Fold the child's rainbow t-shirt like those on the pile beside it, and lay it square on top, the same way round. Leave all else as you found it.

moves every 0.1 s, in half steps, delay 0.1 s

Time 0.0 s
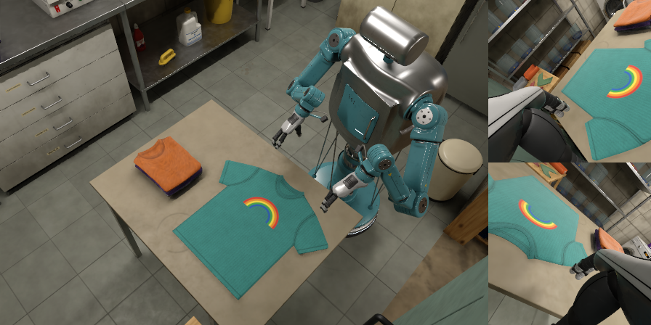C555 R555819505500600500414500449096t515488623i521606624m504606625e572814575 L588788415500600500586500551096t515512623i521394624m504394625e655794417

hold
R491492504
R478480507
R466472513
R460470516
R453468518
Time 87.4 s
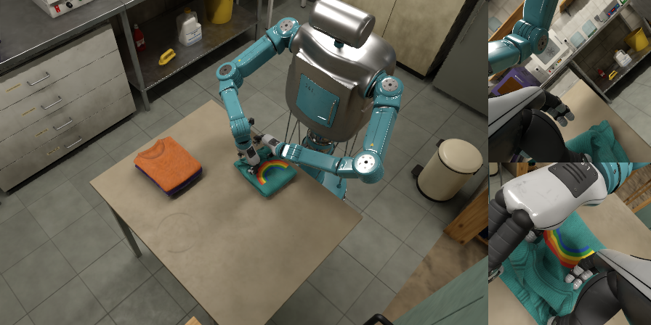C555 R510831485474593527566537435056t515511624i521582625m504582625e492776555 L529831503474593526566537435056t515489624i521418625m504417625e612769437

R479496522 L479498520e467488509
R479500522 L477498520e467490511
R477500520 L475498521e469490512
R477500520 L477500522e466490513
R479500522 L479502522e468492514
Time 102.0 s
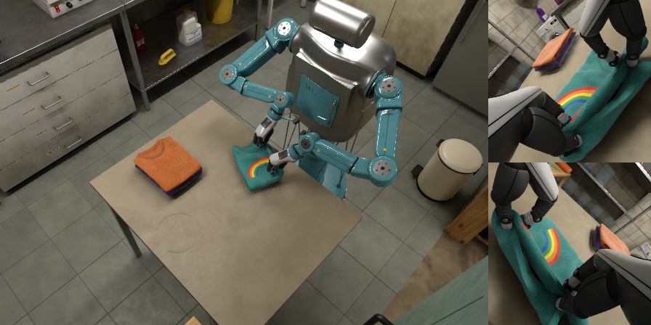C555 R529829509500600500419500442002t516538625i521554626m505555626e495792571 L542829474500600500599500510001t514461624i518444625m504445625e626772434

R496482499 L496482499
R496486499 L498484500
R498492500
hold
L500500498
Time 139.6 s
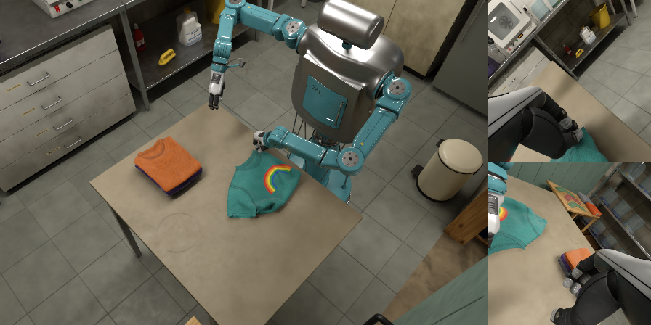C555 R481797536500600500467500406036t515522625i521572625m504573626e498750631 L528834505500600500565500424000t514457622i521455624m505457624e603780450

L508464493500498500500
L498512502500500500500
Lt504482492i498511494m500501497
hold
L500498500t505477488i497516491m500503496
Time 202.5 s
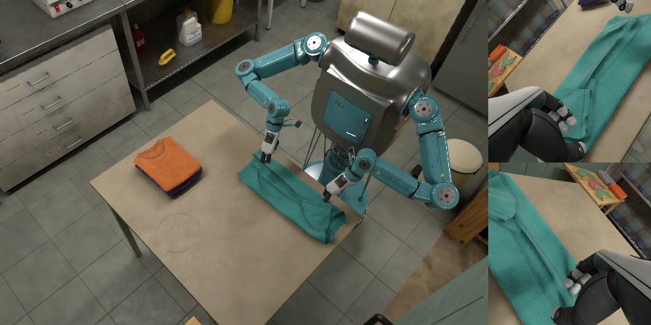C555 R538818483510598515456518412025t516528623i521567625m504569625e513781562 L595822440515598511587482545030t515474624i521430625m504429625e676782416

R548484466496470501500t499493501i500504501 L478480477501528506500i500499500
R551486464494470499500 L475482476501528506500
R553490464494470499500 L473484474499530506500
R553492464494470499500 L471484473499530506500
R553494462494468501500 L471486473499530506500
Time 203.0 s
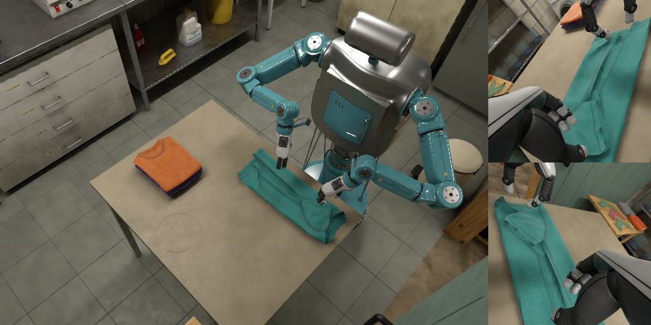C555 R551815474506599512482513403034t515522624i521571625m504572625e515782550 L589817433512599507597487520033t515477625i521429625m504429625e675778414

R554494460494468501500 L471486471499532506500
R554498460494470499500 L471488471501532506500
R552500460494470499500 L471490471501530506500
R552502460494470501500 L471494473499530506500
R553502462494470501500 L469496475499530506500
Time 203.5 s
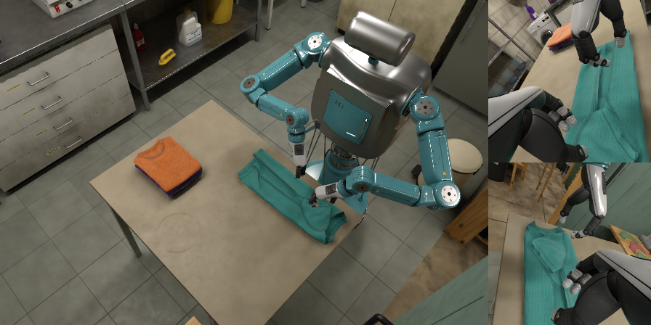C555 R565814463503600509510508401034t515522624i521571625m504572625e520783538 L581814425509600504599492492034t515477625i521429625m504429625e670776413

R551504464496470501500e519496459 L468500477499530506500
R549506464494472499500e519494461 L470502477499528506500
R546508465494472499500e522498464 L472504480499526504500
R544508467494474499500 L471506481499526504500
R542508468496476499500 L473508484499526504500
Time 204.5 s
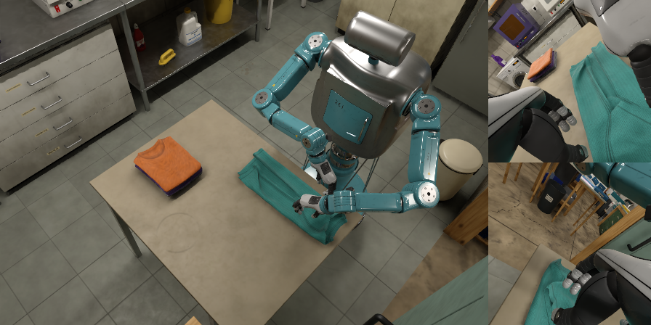C555 R587818446500600502554502416034t515522624i521571625m504572625e532783521 L566817417501600500586499449034t515477625i521429625m504429625e653778414

R513504488498492500500 L493510503
hold
R500500500
hold
L500500500500500502500
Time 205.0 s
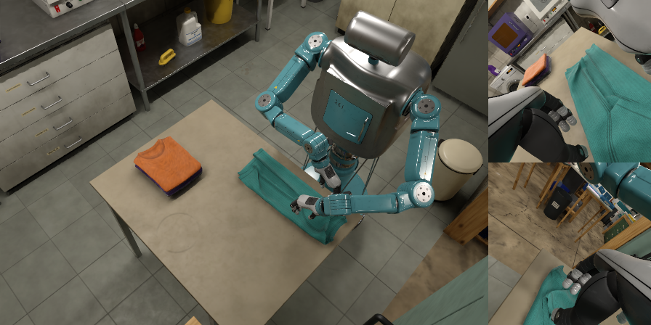C555 R589819444500600501558500419034t515522624i521571625m504572625e533783519 L565819418501600500583500444034t515477625i521429625m504429625e652778415

hold
hold
B500504500
B500517499
L502500498 B500532499
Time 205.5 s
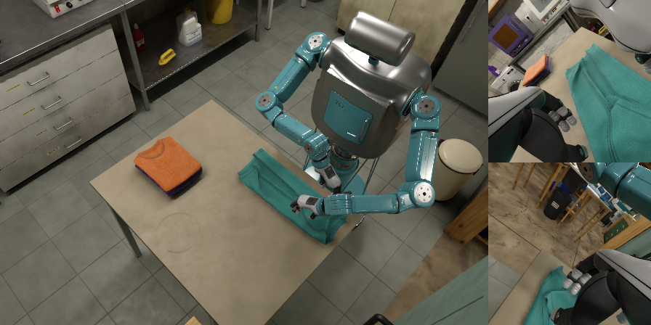C555 R590819442500600500558500418034t515522624i521571625m504572625e535783518 L566819416500600500583500444034t515477625i521429625m504429625e654778413

L505500495500500500500 B500542499
B501543499
B501533498
B500516499
hold
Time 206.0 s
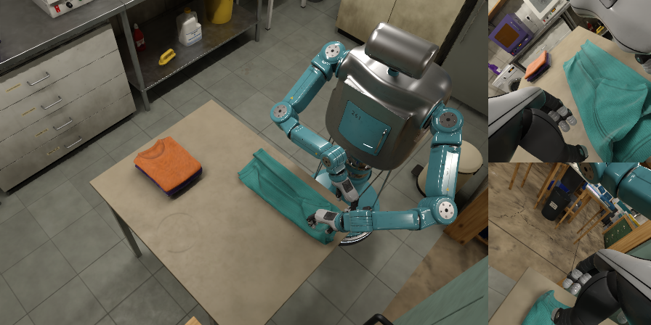C555 R604819428500600501558501418034t515522624i521571625m504572625e548783505 L579819402500600500582500443034t515477625i521429625m504429625e666778400

hold
hold
hold
hold
hold
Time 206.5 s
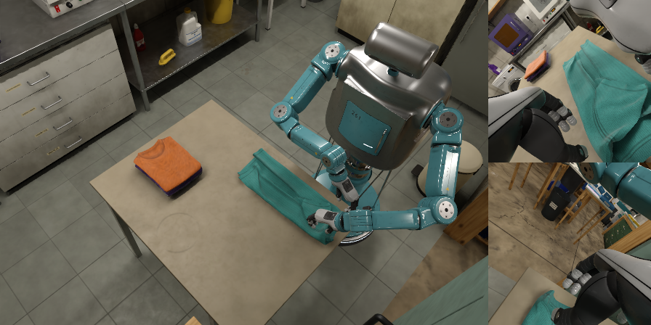C555 R603819429500600501558500418034t515522624i521571625m504572625e547783505 L579819404500600500582500443034t515477625i521429625m504429625e666778400

R503510497 L504510499
R506520493500498500500 L511520496500502500500
R510530492 L513530495
R510534492500498500500 L513534495500502500500
R508538492 L513538497500502500500
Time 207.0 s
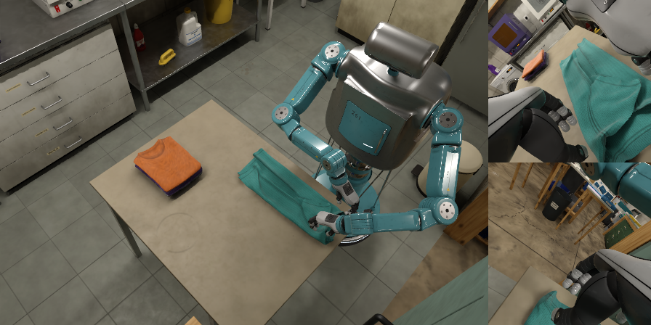C555 R605825428500600501559500419034t515522624i521571625m504572625e550785505 L581824403500600500582500442034t515477625i521429625m504429625e668780401

R506540493498498500500 L511542496500502500500
R505538495 L509542496500502500500
R503536497500498500500 L507538497500502500500
R502534498500498502500 L504532499500502500500
R502528500 L502528500500502500500
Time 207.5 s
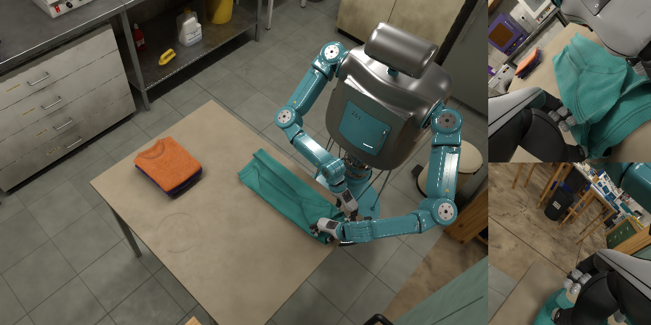C555 R606835426500600500560500420034t515522624i521571625m504572625e553789505 L583834402500600500581500441034t515477625i521429625m504429625e669784403

R500516500498498500500 L502516500
hold
R500500502500500500500
hold
R500500500
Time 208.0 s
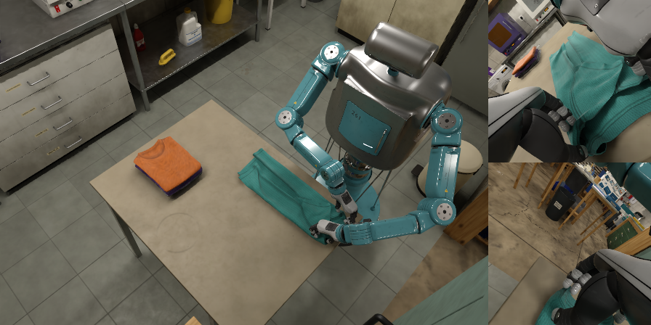C555 R606837426500600500561500420034t515522624i521571625m504572625e553790506 L583836402500600500580500441034t515477625i521429625m504429625e669785403

hold
R500502500 L500502500
R500504500 L500506500
R500508500 L500508500
R500508500 L500506500
R500506500 L500506500
R500506500 L500508500
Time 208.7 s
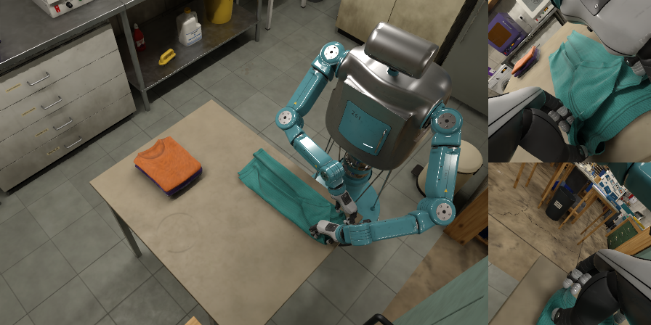C555 R606838426500600500561500420034t515522624i521571625m504572625e554791506 L583838402500600500580500440034t515477625i521429625m504429625e669786404

R500508500 L500508500
R500508500 L500508500
R500508500 L500508500
hold
Rt501500500
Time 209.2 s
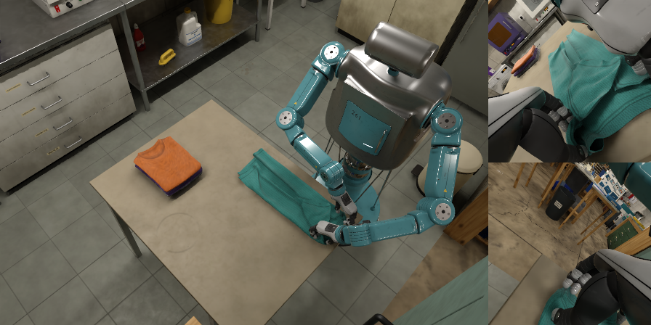C555 R606839426500600500561500420034t515522624i521571625m504572625e554791506 L583839402500600500580500441033t515477625i521429625m504429625e669786404

R498508500
Rt501501501
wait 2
Lm500499501
hold
Rt500506500i500495500m500496500 Lt500494500i500504500m500503501
R498508502t500507500 L500508500m500504500
R498506502i500494500m500496500 Lt500494500i500505500m500505500
Rt500501499i500494500m500496500 Lt500495500i500505500m500505500
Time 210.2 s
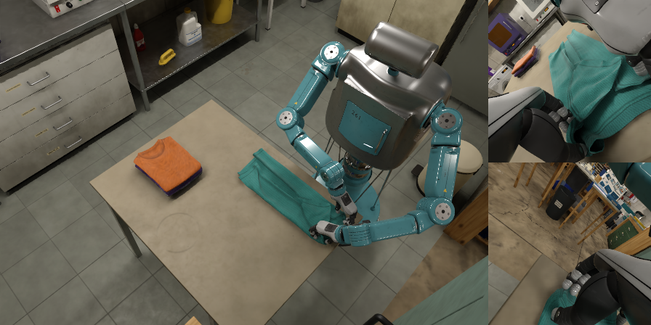C555 R606839427499600500561500420028t515524625i521567626m504568625e554791506 L583839402499600500580501441025t515472625i521432625m504432625e669786404

Ri500494500m500496500 Lt500495500i500505500m500504500
Ri500494499m500496500 Lt500495500i500505500m500504500
Ri500494500m500496500 L505508497t500495500i500505500m500504501
Ri500494500m500496500 Lt500494500i500506500m500504501
R500506500i500495500m500496500 Lt500494500i500506500m500505500
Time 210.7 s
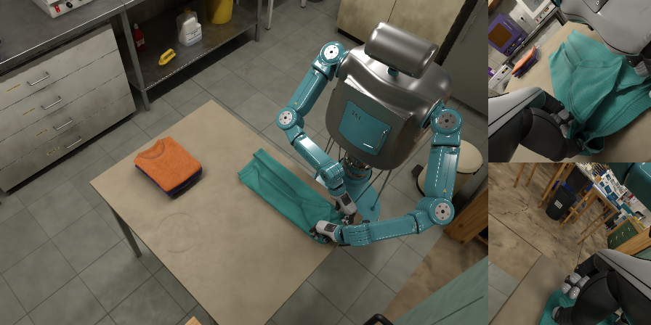C555 R606839427500600500561500420021t515524624i521559626m504562625e554791506 L583839402499600500580501441014t515466625i521438626m504438626e669786404

Ri500493499m500496500 L505508497t500493499i500507499m500506499
R500508500i500493499m500496500 Lt500493499i500508499m500506499
Rm500496500 Lt500492499i500508499m500505500
Ri500495499m500496500 Lt500492499i500502499m500505500
Ri500495499m500496500 Lt500497499m500505500
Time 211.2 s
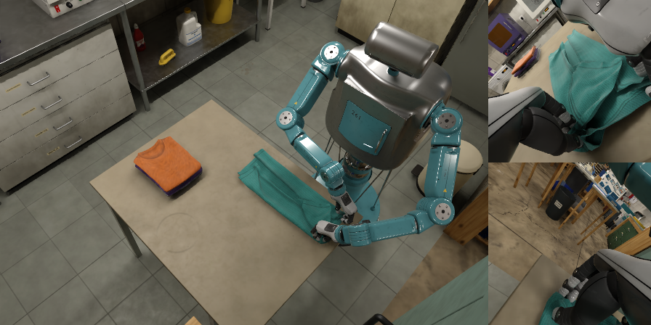C555 R606839426500600500561500420015t514524624i521551625m504556625e554791506 L583839402499600500580501441003t515462626i522444626m504444626e669786404

R498506500m500495500 Lm500506499
Rm500495500 Lt501488496i499509498m500504498
Rm500495500 Lt502476491i498516495m501506496
Rt501503500 L503506497t504466483i498522490m501509494
Rt501513498i499493497m501497498 Lt504466483
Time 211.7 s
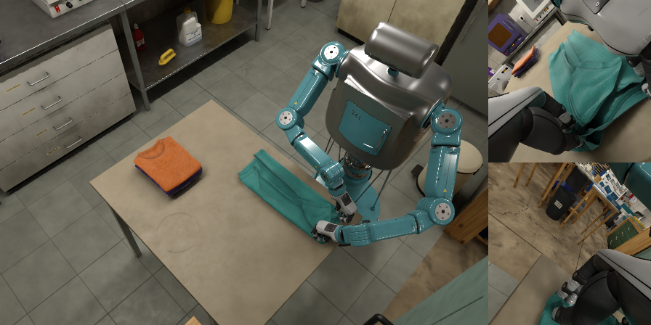C555 R606839426500600500561500420010t515524624i522548625m504549625e554791506 L583839402499600500580501441000t515461625i521446626m504446625e669786404

Rt502525493i498486493m501494496 Li499521490m500510495
Rt504534488i497481490m501491495
hold
hold
Rt504530488m501492496
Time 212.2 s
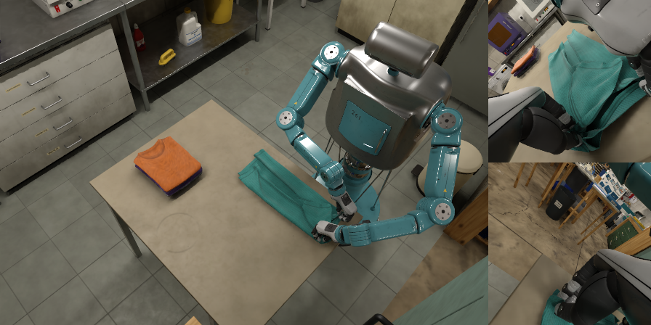C555 R606839426500600500561500420000t515531624i520545624m504546624e554791506 L583839402500600500580500441000t515460625i520446626m504447625e669786404

R498502500t504531488m501491496 L500502498
R498490502500500498500 L498490500498500498500
R497476503499500496500t504531487 L496476499497500497500
R495462505t504531487 L491462502497500497500
R494452509497500497500 L487454505497502495500
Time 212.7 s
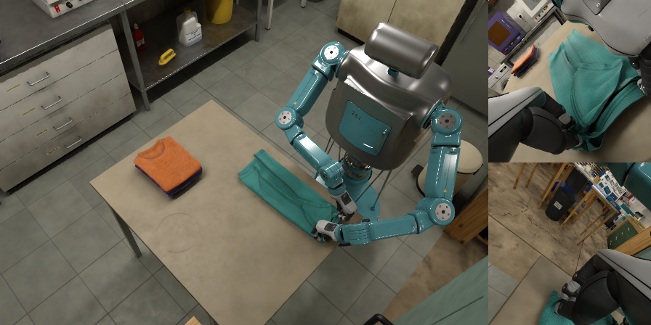C555 R606836427501600499561499420000t515532624i521546624m503543624e552790507 L583835402501600499580498441000t515460625i520446626m504447625e668784403

R490446510495500495500 L484448509495502495500
R485446513495500493500 L483446513495500495500
R482444515493500492500 L480444516493500494500
R482446519493498492500 L478446518493500492500
R475450523493500492500 L473448521493500492500
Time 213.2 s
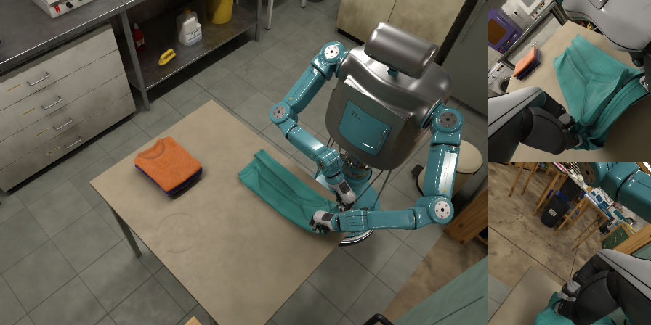C555 R603821430506600494560491421000t515532624i521546624m503543624e545787511 L578821405506600494580491440000t515460625i520446626m504447624e662778401

R472454527493500492500 L468452524492500492500
R469458530492500492500 L465456527492500492500
R469464530492500492500 L467464530492500490500
R469470530494500490500 L467472530493500492500
R471478530495500493500 L467480528493500492500
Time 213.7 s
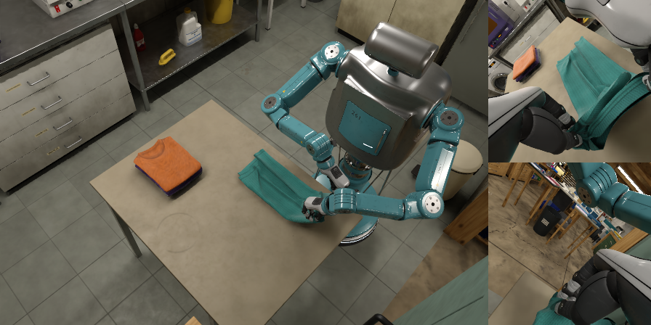C555 R595810437513598487559481422000t515532624i521546624m503543624e537785522 L570810412514598487579481441000t515460625i520446626m504447624e650771403

R474484527495500493500 L472486527493500494500
R479490522495500495500 L477488522495500497500
R487496512 L487494512
hold
hold
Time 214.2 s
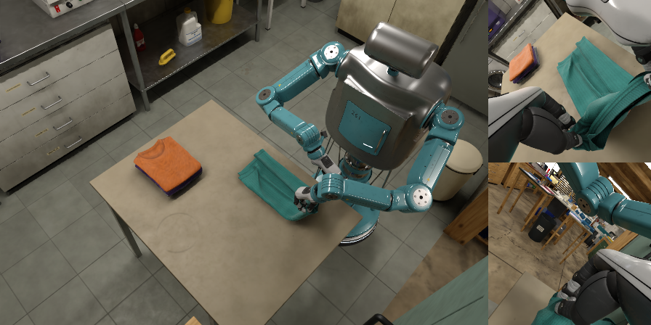C555 R590807442517597483558476422000t515532624i521546624m503543624e534786529 L565807416517597483578476442000t515460625i520446626m504447624e643768406

hold
hold
hold
B500498500
B500491500
L500500502 B500479500
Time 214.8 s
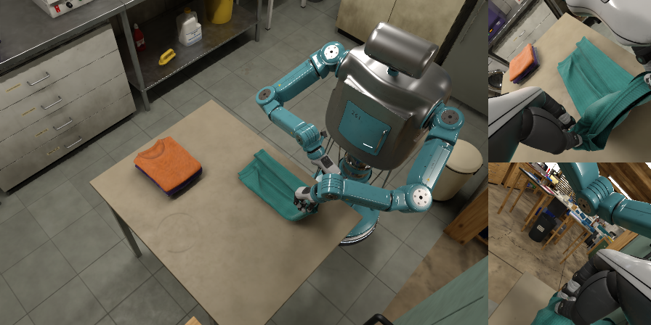C555 R589807443517597483558476422000t515532624i521546624m503543624e533785530 L564807417517597483578476442000t515460625i520446626m504447624e642769407

B500466500
L495500505498500498500 B500454500
B500445500
B500441499
L500500500 B500440499
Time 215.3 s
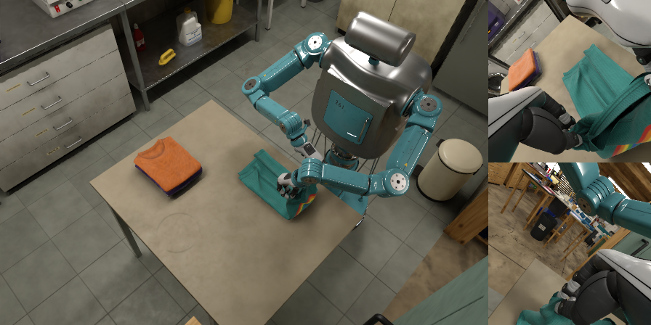C555 R571807461517597483558476422000t515532624i521546624m503543624e515785548 L546807436518597482578475442000t515460625i520446626m504447624e623768425

B500442500
B500447500
B500456500
B501468500
B501481500
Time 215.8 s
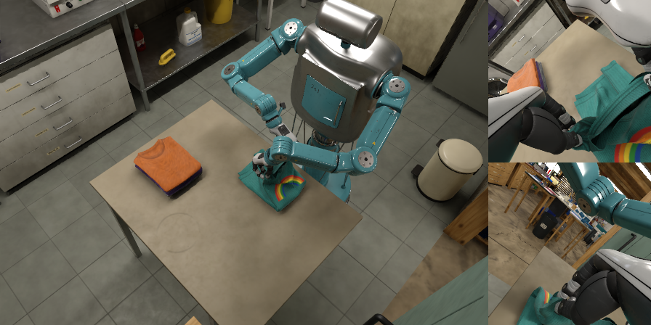C555 R551807480517597483558476422000t515532624i521546624m503543624e496786566 L526807455518597482578475442000t515460625i520446626m504447624e604768443

hold
hold
B500500500
hold
hold
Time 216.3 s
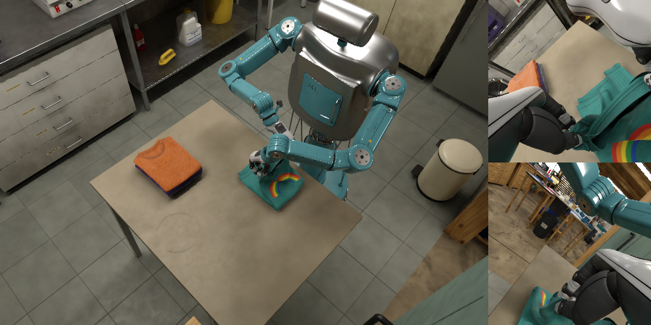C555 R550807481517597483558476422000t515532624i521546624m503543624e494786568 L525807455518597482578475442000t515460625i520446626m504447624e603768444

hold
hold
hold
R490502510497500497500 L490502510498500498500
R482506519495500497500 L482504519497498497500
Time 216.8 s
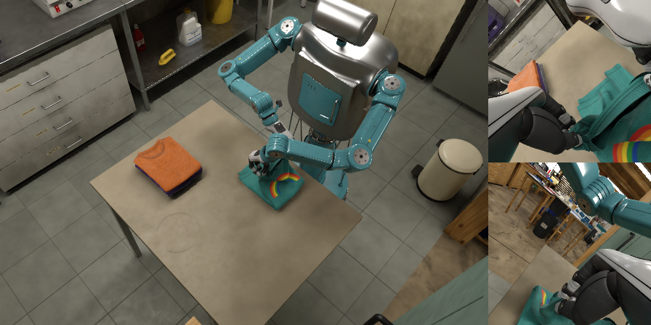C555 R550807482518597482558475422000t515532624i521546624m503543624e494786569 L525807456518597482578475442000t515460625i520446626m504447624e602768445

R474510527493500494500 L476508525493498494500
R471512529492500492500 L473512529492500492500
R471518530492500490500 L471516530492500492500
R469522530492500490500 L468518532492500492500
R468526532490500490500 L471524530490500492500
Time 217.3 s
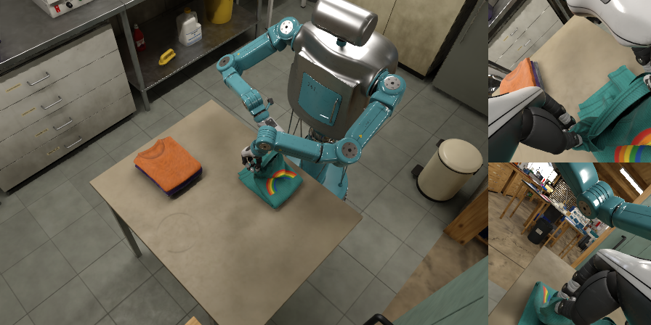C555 R543811489525594475556466425000t515532624i521546624m503543624e492789583 L518811463525594476576466445000t515460625i520446626m504447624e592767452

R468530532490500492500 L473528531490500490500
R471534530492500492500 L474534527490500490500
R476538527492500490500 L476538525492500492500e463492537
R479540522492500490500 L479540522492500492500e468488536
R480542518493500492500 L480540518491500494500e469490538
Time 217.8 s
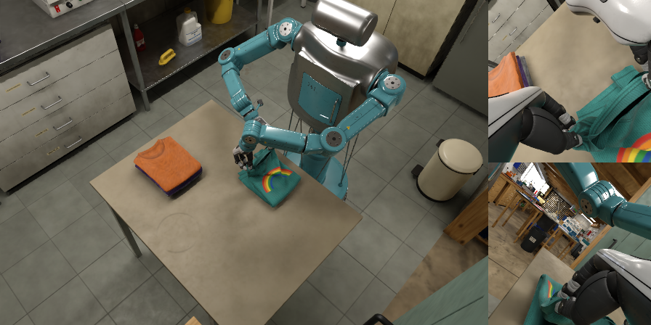C555 R536820496532589468553455428000t515532624i521546624m503543624e494792598 L512820470533589468573454449000t515460625i520446626m504447624e582765463

R482542515493500494500 L482542515493502494500e472496537
R485542513495500495500 L487542512495500495500e476502536
R487540512495500495500 L492540508497500495500
R492534508 L492536507497500497500
R497530505498500498500 L495532505
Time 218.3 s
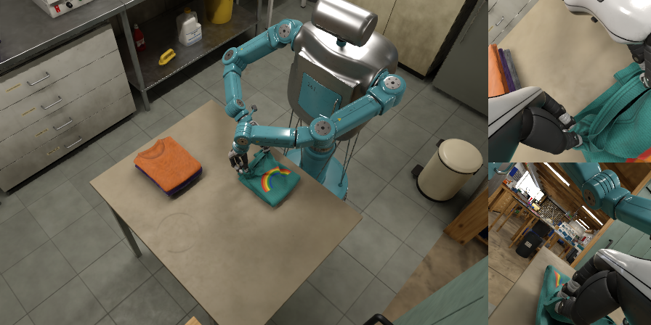C555 R532830499536586463550449430000t515532624i521546624m503544624e499797603 L509830473537585464570448451000t515460625i520446625m504448624e576766472

R498524502498500498500 L497524503498500500500
R500516502 L500514502
hold
R500500500
hold
hold
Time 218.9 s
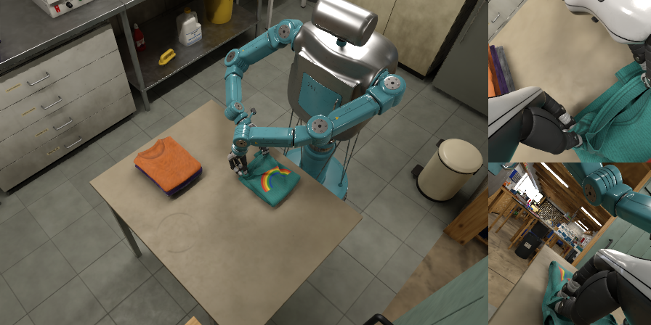C555 R532833500537585463550448431000t515533624i521546624m503544624e500798603 L508833473538585463570448451000t515460625i520446625m504448624e575767475

hold
R503500497502498502500t503529489 L503500495t504467484i499520490m501508496
R506500493t502521493i499490495m501500498 L508498492502500500500t503478490i500512494m501502498
R508498490503500503500t501504498i500508500m500514501 L511496488503500503500t501499497i500497498m501491500
R510496490507500506500t500492501i500520501m500519502 L511496488507500506500t500514500i500486500m500485501
R510490492508500508500t500489501i498521501m500521502 L510494490508500508500t500517500i499485501m500485501
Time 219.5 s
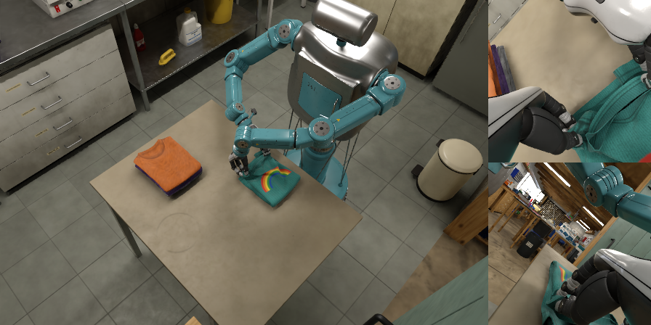C555 R533833498536586465551450430001t515535623i522551625m503551624e499798600 L510833472536586464571450450002t516460624i521444624m504442624e578768469

R506488493510500510500t500488501i499517500m501515501 L508492493510500510500t499518501i500487501m500489501
R503484497514500513500t500495500i499507500m501508500 L505486495514500513500t500507500i500495500m500496500
R504480499515500516500t500499500i500501500 L503480495515500516500i500499500
R505478497517500518500e475468472 L503478495517500518500t500499500i500501500m500501500
R505480495518500520500 L505480497520500521500m500501500
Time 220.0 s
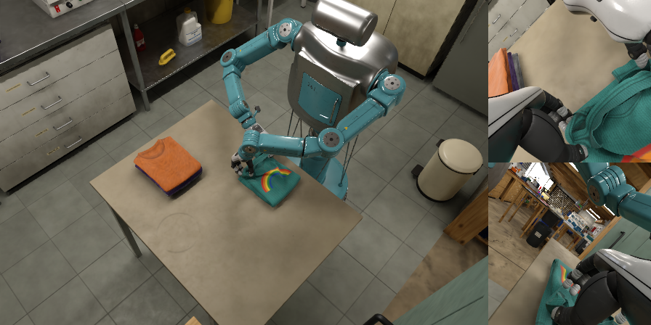C555 R535830498526593475556465425031t515524624i521570626m504570625e494792595 L511830470526593475576464445032t515477624i521430625m504430625e587770459

R503482495520500521500 L507482497520500521500
R505484495520500519500 L507484495519500518500
R503490497512500513500 L503490497512500511500
hold
hold
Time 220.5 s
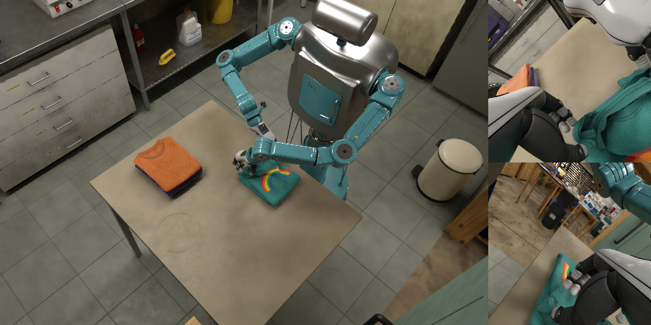C555 R535826497511599489560484422030t515524624i521569626m504570625e491788587 L511826470512599488580484442031t515476624i521431625m504430625e594773453

hold
hold
hold
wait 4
R500506500510500510500t500496500i500505500m500505500 L510510494512500511500t500505500i500495500m500495500
R498514500520500521500t500490500i500510500m500510500 L519518490522500521500t500510500i500490500m500490500
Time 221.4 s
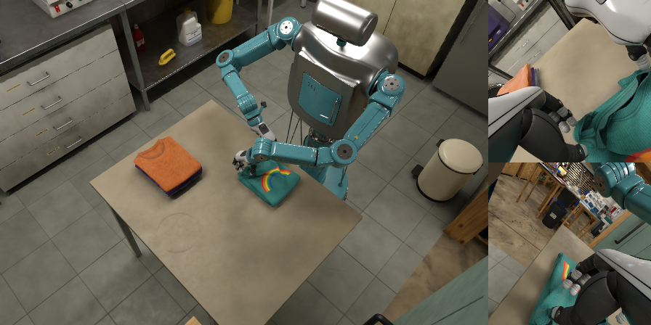C555 R535826497510599489560485421031t515524624i521569626m504570625e491787586 L511826470511599489579484441031t515476624i521431625m504430625e596775452

R500514500525500524500t500491500 L521520486523500525500t500509500e560538476
R499510504526500522500 L516514491521500527500
R496508507524500520500 L509510496519500525500
R496508507523500517500 L507510497518500522500
R496506507519500514500 L502508500514500519500
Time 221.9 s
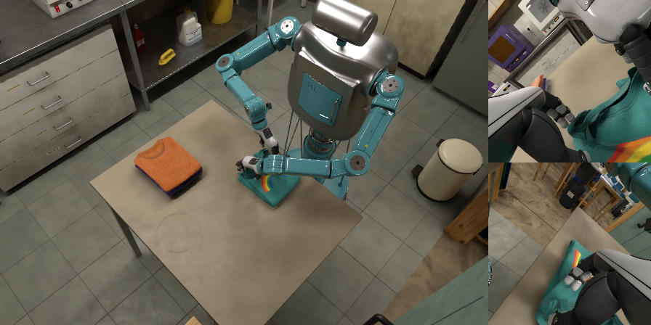C555 R533829499491599511560514421049t515515624i521579626m504580626e492784574 L515830468489599509580514441050t515485624i521421625m504420625e609785449

R496504509516500512500 L497506503511500517500
R491502512508500508500 L488504510506500510500
R486502515 L478502516
R484502519 L473500521
R486502519 L473498521500500500500
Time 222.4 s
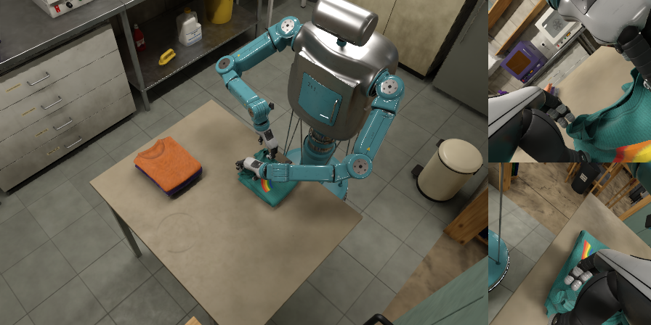C555 R531830502484597520559526423050t515515624i521579626m504580626e491783574 L511831471480597515578526443050t515486624i521421625m504420625e608788452

R486502517 L475500519
R486502515 L475500521
R484502517 L473502521
R484502519 L473502521
R484502519 L471502520
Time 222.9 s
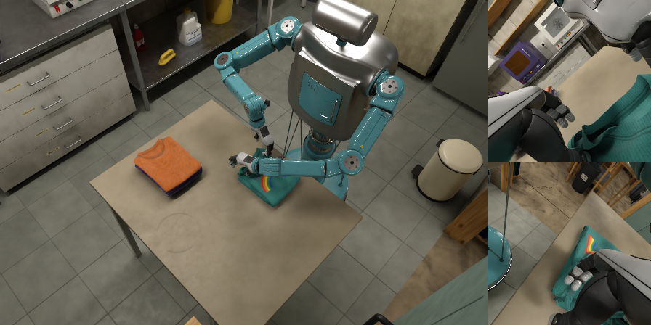C555 R527831507484597520559526423050t515515624i521579626m504580626e489782580 L504831477480597516578526443050t515486624i521421625m504420625e602787456

R482502517 L471504518
R482502517 L473502519
R486502517 L477502520
R486502515 L478500518
R487502514 L480500516
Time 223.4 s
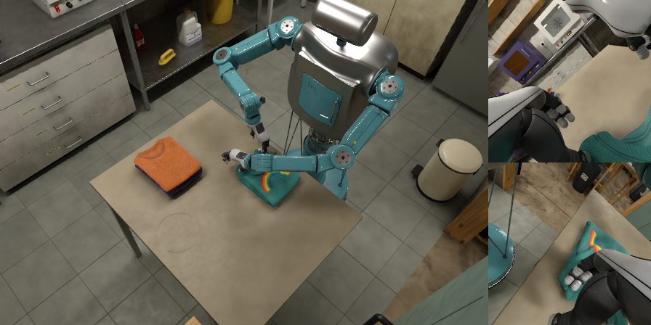C555 R523831512484597520559526423050t515515624i521579626m504580626e488781585 L498832482480597516578526443050t515486624i521421625m504420625e595786461

R487496514498500498500 L482494515498500498500
R490488510493500494500 L487488512495500495500
R493480505488500491500 L493480505490500488500
R500480500486500489500 L498478500489500485500
R500488500490500492500 L500486498492500488500
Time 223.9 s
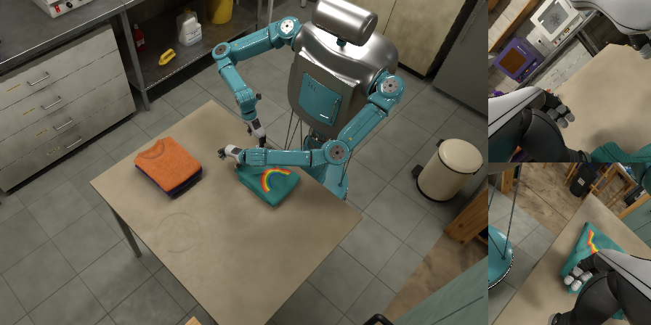C555 R520829514489598514560518422050t515515624i521579626m504580626e487780592 L494829484486598511579518441050t515486624i521421625m504420625e589781463

R500496500
hold
hold
R506498491498506498500t500503500i500497500m500497500 L508498493498494498500t500497500i500503500m500503500e507494485
R514498483495512497500t500504500m500498500 L517496487497488495500t500495500i500502500m500501500
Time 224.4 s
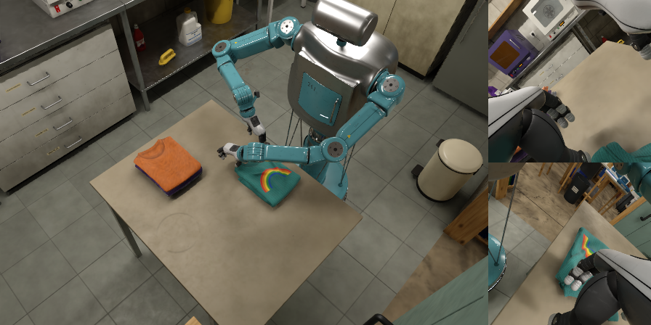C555 R521828514492599511560514421050t515515624i521579626m504580626e487780593 L495828484489599509580514441050t515486624i521421625m504420625e589780462

R520498476491516496500t501512499i500493499m500496499 L525498481495484493500t501489499i500506500m500503500
R522498472489520495500t500502500i500498500m500499500 L529498478494480490500t500498500i500501500m500501500
R525500471489522494500t500499500m500499500 L534500477494478489500t500502500i500501500m500502500
R525502469489524494500i500502500 L536502475494478489500
R525506469489522494500 L534504477494478489500
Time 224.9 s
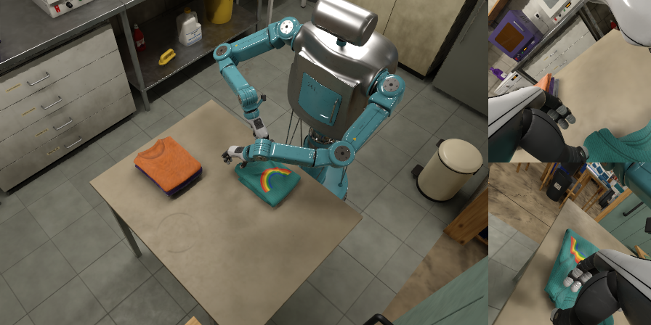C555 R526827506498600504546504411041t515520624i521575626m504576625e489785591 L502828478496600503589504456042t515481624i521424625m504424625e596779454

R524508473489520495500 L529506478494478489500t500501500
R517510477491518496500 L525510481496482491500
R512510480493516496500 L519510486497486493500
R507506487495510497500 L512508492499492496500
R503502497
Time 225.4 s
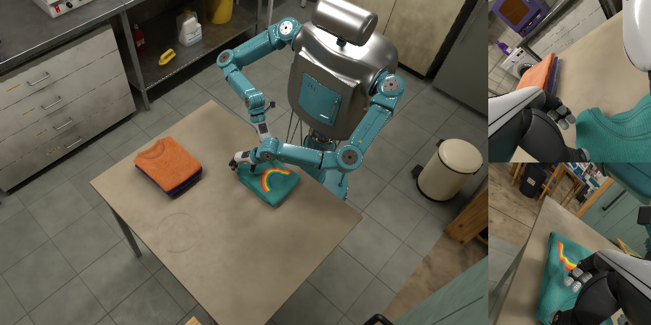C555 R531829500502600496530495405043t515518624i521576625m504576625e493790589 L509829473504600499596496471043t515482624i521424625m504424625e600778451

hold
hold
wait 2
R498508500e497496497 L500506500
R497514497 L502514500500498498500
R497520495500500502500 L504520499
